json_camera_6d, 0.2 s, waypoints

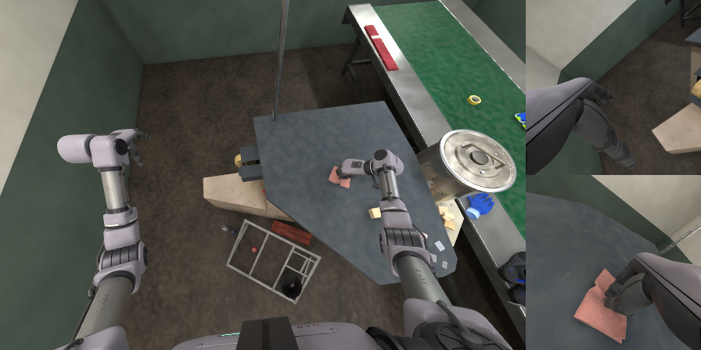R 390 9 874, -3 35 94, -93 -34 10, 0, tips 15 35 125, 21 49 125, 5 49 125, -11 47 122, -28 49 110. L -463 -96 678, 0 36 93, 9 93 -36, 96, tips 15 12 123, 26 -105 124, 5 -106 125, -16 -106 122, -40 -102 103. Base. Camera 1834, 0 -36 -93
{"right": {"position": [0.390, 0.009, 0.874], "rotation": [-0.355, 0.871, -0.339, -0.934, -0.343, 0.095], "gripper": 0.000, "thumb": [0.015, 0.035, 0.125], "index": [0.021, 0.049, 0.125], "middle": [0.005, 0.049, 0.125], "ring": [-0.011, 0.047, 0.122], "little": [-0.028, 0.049, 0.110]}, "left": {"position": [-0.463, -0.096, 0.678], "rotation": [0.996, -0.086, 0.033, 0.092, 0.928, -0.361], "gripper": 0.096, "thumb": [0.015, 0.012, 0.123], "index": [0.026, -0.105, 0.124], "middle": [0.005, -0.106, 0.125], "ring": [-0.016, -0.106, 0.122], "little": [-0.040, -0.102, 0.103]}, "base": [0.000, 0.000, 0.000]}

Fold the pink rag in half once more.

{"right": {"position": [0.389, 0.008, 0.868], "rotation": [-0.355, 0.872, -0.337, -0.935, -0.324, 0.147], "gripper": 0.000, "thumb": [0.016, 0.050, 0.120], "index": [0.020, 0.042, 0.122], "middle": [0.005, 0.047, 0.124], "ring": [-0.010, 0.047, 0.122], "little": [-0.029, 0.049, 0.110]}, "left": {"position": [-0.463, -0.096, 0.678], "rotation": [0.996, -0.086, 0.034, 0.092, 0.928, -0.361], "gripper": 0.096, "thumb": [0.015, 0.012, 0.123], "index": [0.026, -0.105, 0.124], "middle": [0.005, -0.106, 0.125], "ring": [-0.016, -0.106, 0.122], "little": [-0.040, -0.102, 0.103]}, "base": [0.000, 0.000, 0.000]}
